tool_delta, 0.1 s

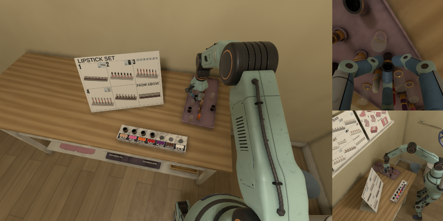R 178 705 578, 0 100 0, -15 0 99, 16, tips 0 -16 146, 14 8 146, -14 8 146. Base. Head -3 56. Camera 746, 0 83 56, 100 0 0

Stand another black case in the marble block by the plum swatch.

R500500494500500500485t500508497i490494495m510494495 B500500500
